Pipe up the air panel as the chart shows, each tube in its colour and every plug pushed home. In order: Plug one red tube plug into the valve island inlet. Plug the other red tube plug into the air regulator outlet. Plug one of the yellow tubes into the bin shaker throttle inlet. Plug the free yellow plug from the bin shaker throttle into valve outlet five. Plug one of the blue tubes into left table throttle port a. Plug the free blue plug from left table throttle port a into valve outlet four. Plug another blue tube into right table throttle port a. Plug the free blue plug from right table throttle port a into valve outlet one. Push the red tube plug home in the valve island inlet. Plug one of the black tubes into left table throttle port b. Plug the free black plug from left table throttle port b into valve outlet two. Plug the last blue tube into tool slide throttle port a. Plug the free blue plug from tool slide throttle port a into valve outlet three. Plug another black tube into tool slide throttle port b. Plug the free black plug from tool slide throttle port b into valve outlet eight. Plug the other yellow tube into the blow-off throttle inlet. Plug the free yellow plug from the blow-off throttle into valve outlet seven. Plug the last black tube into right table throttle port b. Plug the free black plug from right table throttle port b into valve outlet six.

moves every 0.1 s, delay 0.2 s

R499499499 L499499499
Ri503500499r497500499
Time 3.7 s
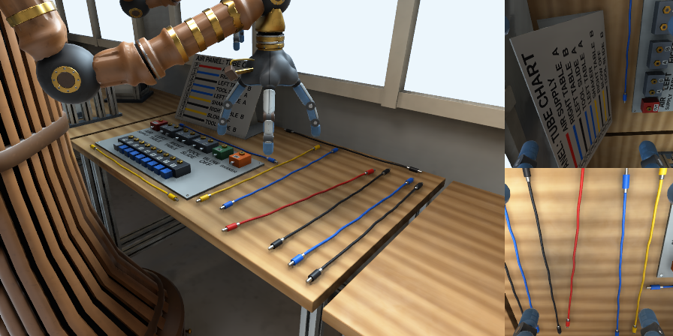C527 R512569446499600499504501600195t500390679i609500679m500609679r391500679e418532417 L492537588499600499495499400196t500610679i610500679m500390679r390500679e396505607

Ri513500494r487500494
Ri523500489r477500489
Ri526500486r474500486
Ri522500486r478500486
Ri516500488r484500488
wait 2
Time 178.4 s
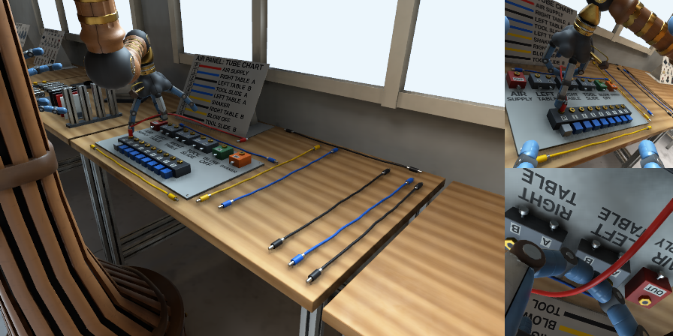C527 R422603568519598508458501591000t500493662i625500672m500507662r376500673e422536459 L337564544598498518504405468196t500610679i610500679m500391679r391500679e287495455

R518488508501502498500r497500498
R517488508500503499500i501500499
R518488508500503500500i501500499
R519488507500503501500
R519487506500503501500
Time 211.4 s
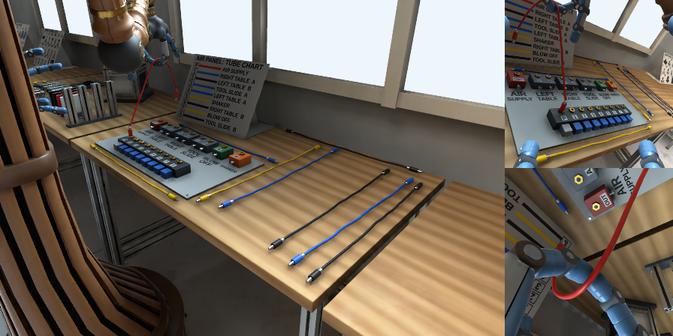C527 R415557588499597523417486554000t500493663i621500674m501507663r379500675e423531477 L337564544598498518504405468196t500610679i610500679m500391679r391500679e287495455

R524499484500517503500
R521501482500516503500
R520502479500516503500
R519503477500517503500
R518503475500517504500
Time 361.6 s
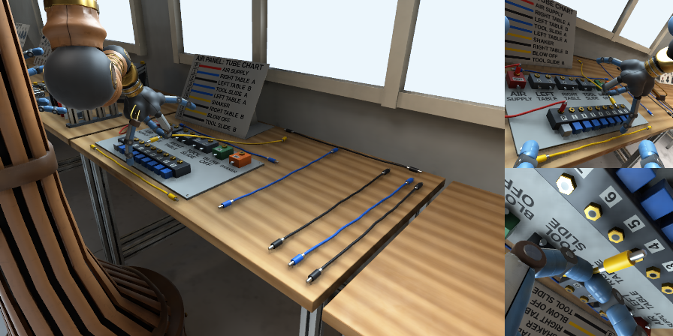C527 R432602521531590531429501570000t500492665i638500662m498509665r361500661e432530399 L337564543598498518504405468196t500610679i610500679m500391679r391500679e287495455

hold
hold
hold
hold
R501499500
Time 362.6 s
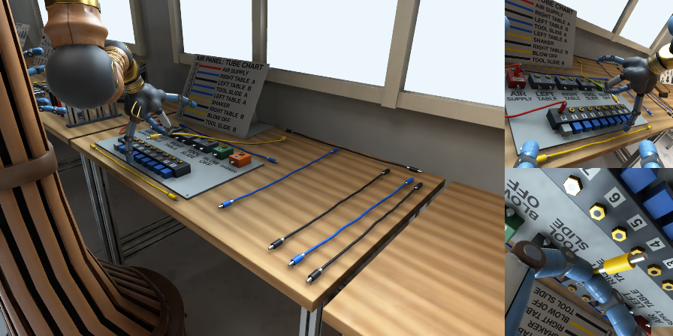C527 R433599519529591529429501570000t500492665i638500662m498509665r361500661e433529398 L337564543598498518504405468196t500610679i610500679m500391679r391500679e287495455

R520488481496501504500
R524491477495501505500
R526492474495502505500
R529493470495503505500
R532493468495503505500e503490481
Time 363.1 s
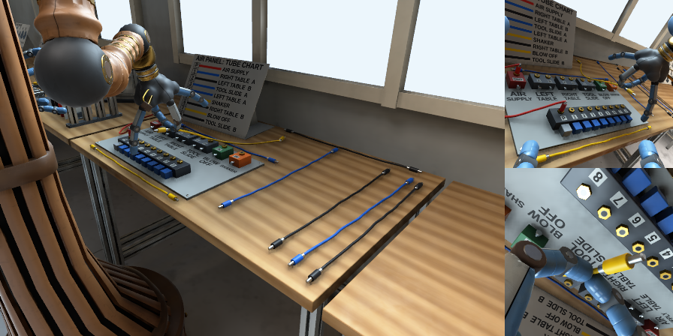C527 R443592508521596521430500571000t500492665i638500662m498509665r361500661e434526391 L337564543598498518504405468196t500610679i610500679m500391679r391500679e287495455

R535494465494503505500
R537495464494502505500
R535498465495502505500
R533500466495503504500
R531501466496503503500
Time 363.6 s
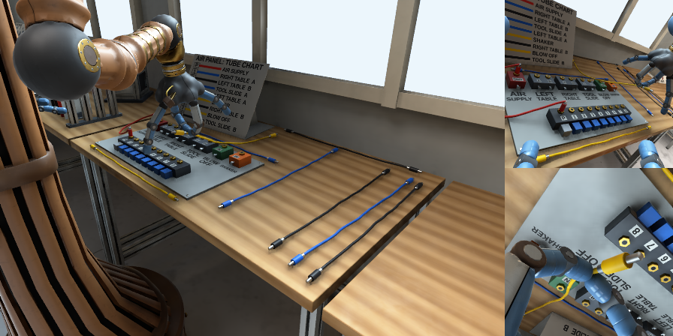C527 R461589489512599510433500574000t500492665i638500662m498509665r361500661e434520380 L337564543598498518504405468196t500610679i610500679m500391679r391500679e287495455

R531501466497503503500e501488484
R531503463497503503500
R531505462497503502500
R530508462497503502500
R527510465497503502500
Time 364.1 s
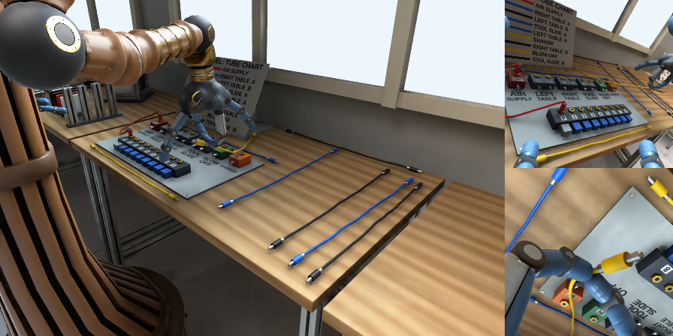C527 R477590469505600504437500578000t500492665i638500662m498509665r361500661e434514371 L337564543598498518504405468196t500610679i610500679m500391679r391500679e287495455

R521511472498503502500
R514512482498503502500
R504515492498502502500
R496518500
R489523505
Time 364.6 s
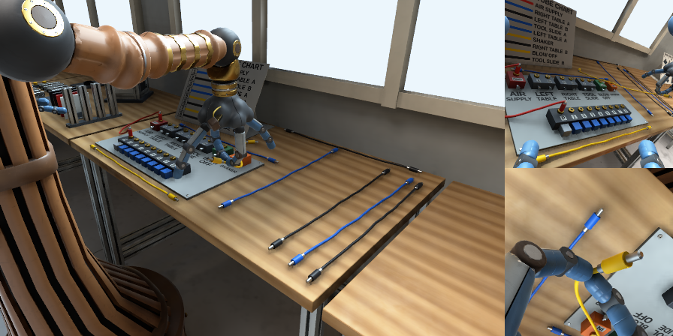C527 R488596453501600500441500581000t500492665i638500662m498509665r361500661e433510366 L337564543598498518504405468196t500610679i610500679m500391679r391500679e287495455

R485527507
R484528507
R486527505
R489523504500501500500
R492519503
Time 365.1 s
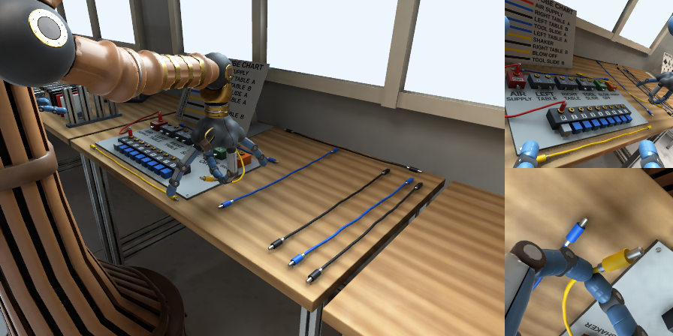C527 R482610456500600499442501581000t500492665i638500662m498509665r361500661e431512369 L337564543598498518504405468196t500610679i610500679m500391679r391500679e287495455

R494516502
R496514502
R496512501
R497511501
R499508501
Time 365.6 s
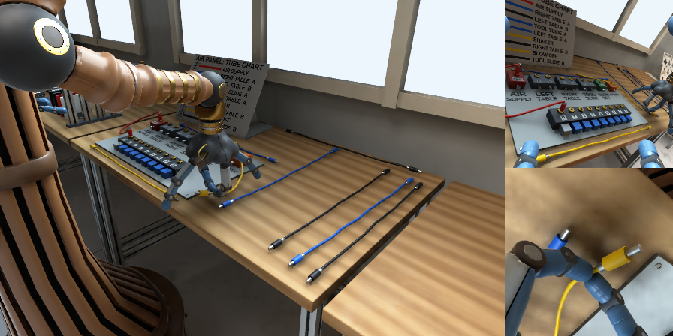C527 R478619457500600499442501582000t500492665i638500662m498509665r361500661e430515372 L337564543598498518504405468196t500610679i610500679m500391679r391500679e287495455

R500504501
hold
hold
hold
hold
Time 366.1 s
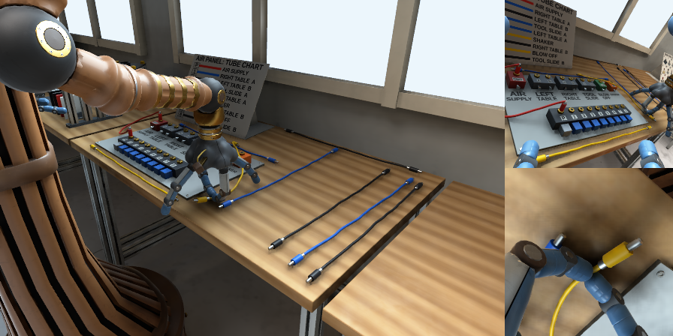C527 R477622457500600499442501582000t500492665i638500662m498509665r361500661e430515373 L337564543598498518504405468196t500610679i610500679m500391679r391500679e287495455

hold
Rt500509492i504500498m502485488r497500499
Rt500496497i505500498m502503497r496500499
Rt500489496i504500499m502510496
Rt500487496m503512496r499500500
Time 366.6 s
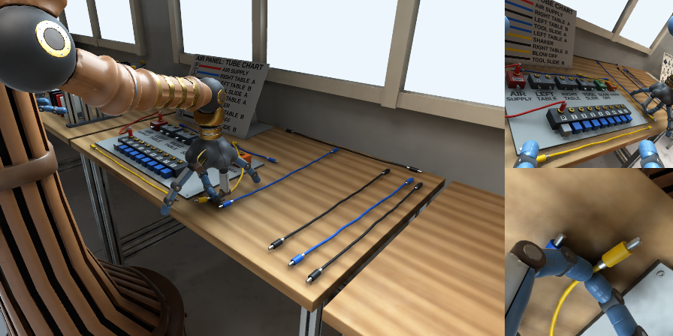C527 R477622457500600499442501582000t500491665i640500660m498509665r359500660e430515372 L337564543598498518504405468196t500610679i610500679m500391679r391500679e287495455

Rt500490499i502500499m501510499r498500498
Rt500498501i503500498m500503501
Rm499500502
hold
Rt500501501m500499501
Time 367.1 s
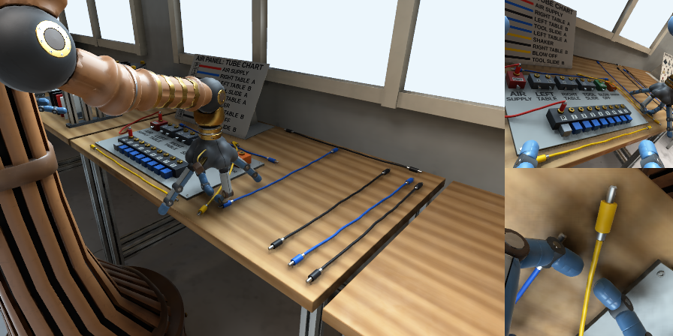C527 R477622457500600499442501582021t500479662i646500658m500520662r355500658e430515372 L337564543598498518504405468196t500610679i610500679m500391679r391500679e287495455

hold
hold
hold
hold
hold
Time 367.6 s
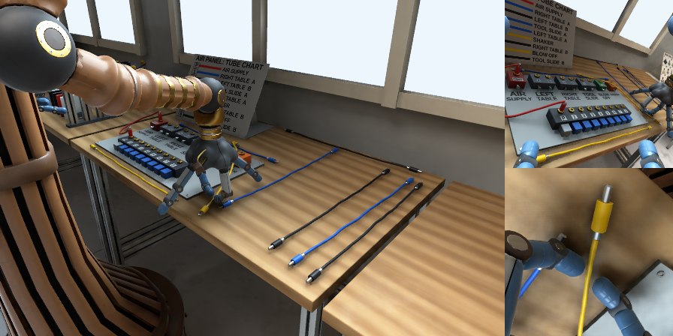C527 R477622457500600499442501582019t500481663i646500657m500519663r355500657e430515372 L337564543598498518504405468196t500610679i610500679m500391679r391500679e287495455

hold
hold
hold
hold
hold
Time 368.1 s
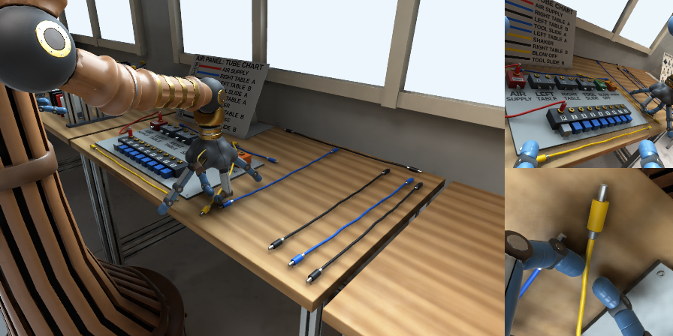C527 R477622457500600499442501582019t500481663i646500657m500519663r355500657e430515372 L337564543598498518504405468196t500610679i610500679m500391679r391500679e287495455

hold
hold
hold
R501499503500497500500
R502498506500495500500
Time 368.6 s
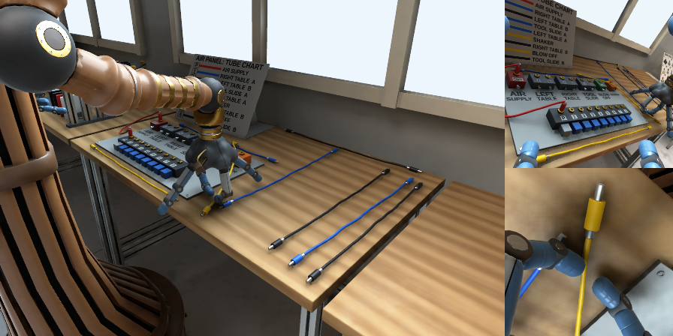C527 R477622457500600499442501582019t500481663i646500657m500519663r355500657e430515372 L337564543598498518504405468196t500610679i610500679m500391679r391500679e287495455

R503496508500492500500
R504496510500491500500
R504497511500490500500
R503498512500491500500
R503499512500492500500
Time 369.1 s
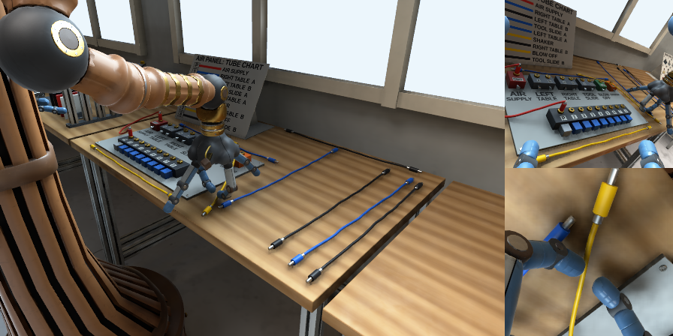C527 R479621460500600500432501574019t500481663i646500657m500519663r355500657e434515373 L337564543598498518504405468196t500610679i610500679m500391679r391500679e287495455

R503500512500493500500
R503501512500493500500e512502507
R503501512500494500500
R503501510500495500500
R502501507500497500500
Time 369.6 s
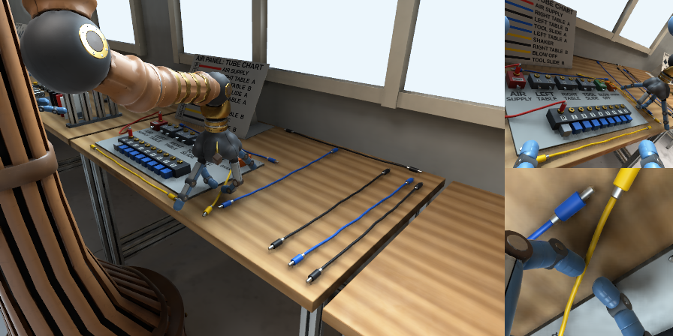C527 R481621466500600499422500563019t500481663i646500657m500519663r355500657e440517377 L337564543598498518504405468196t500610679i610500679m500391679r391500679e287495455

R501500504
R500500502
hold
hold
hold
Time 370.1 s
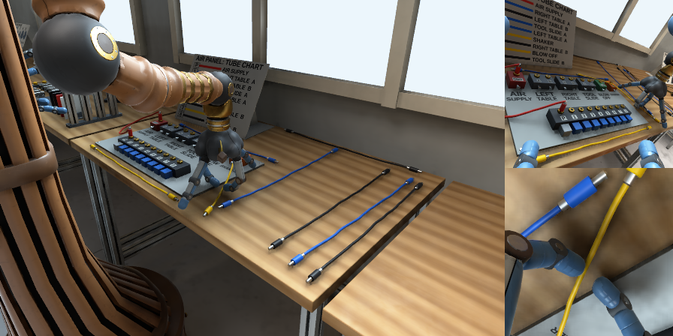C527 R481621469500600500420500560019t500481663i646500657m500519663r355500657e442518379 L337564543598498518504405468196t500610679i610500679m500391679r391500679e287495455

hold
hold
R501500500500497500500
R503501499500495500500
R504502499500494500500
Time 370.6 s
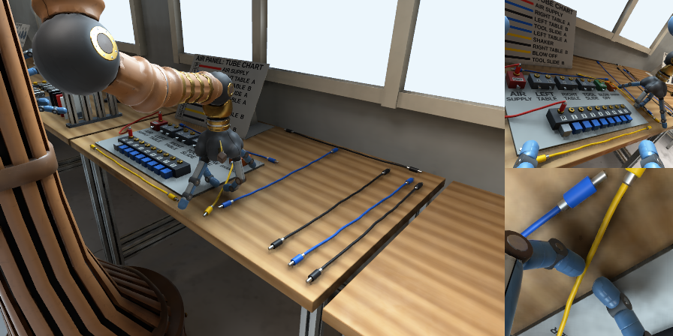C527 R481621469500600500420500559018t500481663i646500657m500519663r355500657e442518379 L337564543598498518504405468196t500610679i610500679m500391679r391500679e287495455

R503501499500495500500
R502500500500497500500
hold
hold
hold
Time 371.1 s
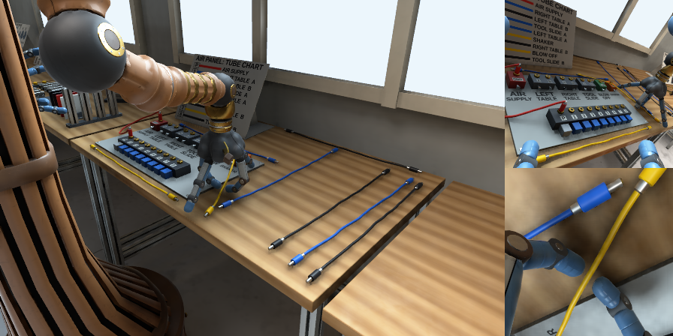C527 R483622468500600500415500553018t500481663i646500657m500519663r355500657e445517378 L337564543598498518504405468196t500610679i610500679m500391679r391500679e287495455

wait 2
Rt500505500m500495500
hold
Rt500505500m500495500
Rt500505500m500494500
Rt500505500m500495500
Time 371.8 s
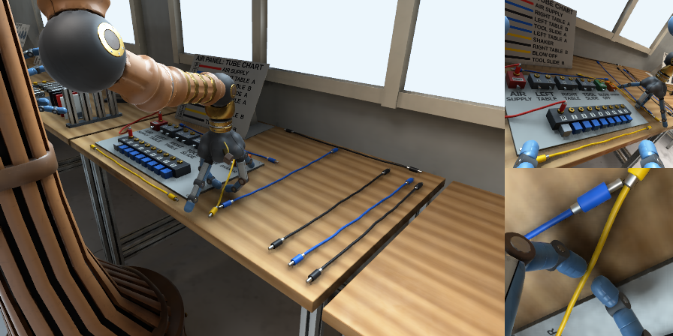C527 R483622468500600500415500553012t500484663i646500657m500516663r355500657e445517378 L337564543598498518504405468196t500610679i610500679m500391679r391500679e287495455

Rt500505500m500494500
Rt500506499m500494499
Rt500506499m501492500
Rt500503497m501495496
Rt500506495i497500503m501491493r503500503
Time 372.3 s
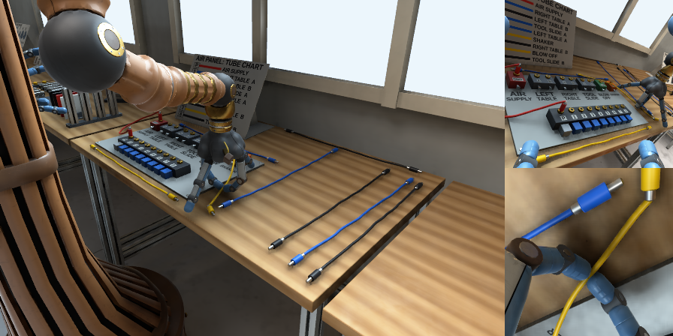C527 R483622468500600500415500553003t500489665i646500657m499511665r355500657e445517378 L337564543598498518504405468196t500610679i610500679m500391679r391500679e287495455

Rt500509493i492500507m501489491r506500505
Ri492500507r508500506
Rt500508495i491500507r508500506
Ri491500507r508500506
R500499500i492500506r508500505
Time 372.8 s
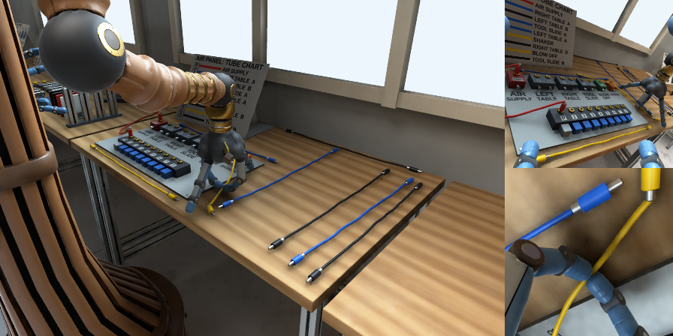C527 R483622468500600500415500553000t500491665i641500662m499510665r360500662e445517378 L337564543598498518504405468196t500610679i610500679m500391679r391500679e287495455

R500498500i492500505r508500505
R499496500i496500503r508500505
R499493500r507500504
R500491500i497500502r507500504
R501490500i499500500r507500504
